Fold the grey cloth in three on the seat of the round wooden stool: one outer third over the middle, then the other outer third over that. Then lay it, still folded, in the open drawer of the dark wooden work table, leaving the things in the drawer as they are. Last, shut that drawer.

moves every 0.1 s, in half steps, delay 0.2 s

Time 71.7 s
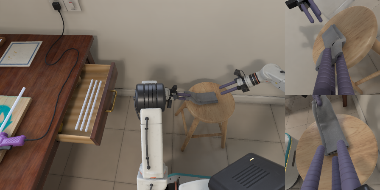C556 R601734406419559502473460587036e680669315 L555738404592539506486546412012e501637337

R531496495502506508500 L513478500498500521500e556478469
R531496491500504509504 L515478499499500521500e552482471
R530498489500504509500 L516478501499500521500e551486472
R532500488500504509500 L518480500498500519500
R533500485500504509500 L520482499498500519500e532488475
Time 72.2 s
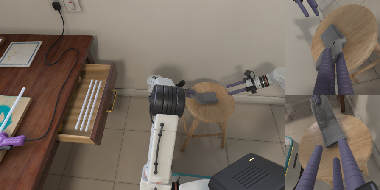C556 R610733405414551506481457588040e687673309 L559732404582556505477541412012e515630328

R533500485500504509503 L518482500498500519500e521486476
R528502485502504508500 L516482501500500518500e519490479
R524504485502504508500 L516484501501500515500e518492482
R519504488 L513486500499500512500e512496489
R513502491499502503500 L506490499499500507500e504498495
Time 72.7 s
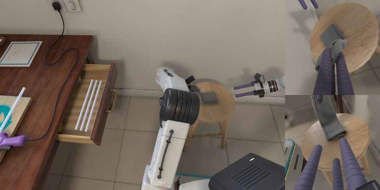C556 R618734401410543510488455588043e693678302 L564728404572569505471536412012e521626321

L502494499500500504500e501502502
R501498497501500502504
hold
hold
R500498500500500500497
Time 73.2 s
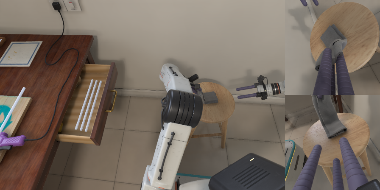C556 R620735400410542511490454588047e695679300 L565727404569572504469535411012e522626319

hold
hold
R497496499
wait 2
R499498498
R499496498 L499496498
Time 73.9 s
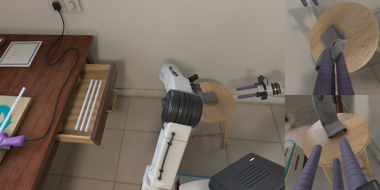C556 R620734400410541511490455589044e695679300 L565727404569572504469535411012e522626319

R499490498e497492504 L499490498e501496506
R499480498e497482504 L499482498e501486506
R499470498e497472504 L499472498e501478506
R499464498e497468504 L499464498e501470506
R497456499e497462504 L497456499e500464504
R499450498e497458504 L497448499e499460503
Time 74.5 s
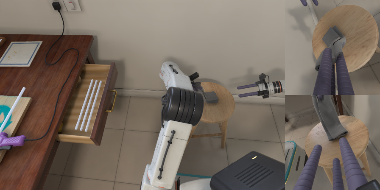C556 R620727400410541511490455588044e695673300 L565720404569572504469535411012e522620319

R499448498e499458503 L499448498e499460503
R499454498e497460504 L499454498e500462504
R497458499e498462505 L500460500e501466506
R497458499e498462505 L498460501e501466506
R499460498e498462505 L499460498e501464506
